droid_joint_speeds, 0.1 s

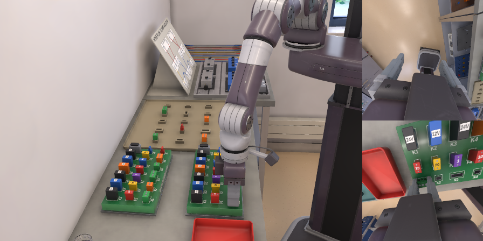R joints -3 69 12 61 0 37 64, 566 -158 46, 0 0 -100, -87 -49 0, 24. L joints 1 36 26 74 0 44 -1, 523 196 193, 0 0 -100, 0 -100 0, 94. Torso joints 834. Base. Camera 1205 176 644, -70 -54 -46, -59 81 -4

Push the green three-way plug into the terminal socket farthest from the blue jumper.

[0.00, 0.00, 0.00, 0.00, 0.00, 0.00, 0.00, 0.63, 0.00, 0.00, 0.00, 0.00, 0.00, 0.00, 0.00, 0.00, 0.000, 0.000, 0.000, 0.00]
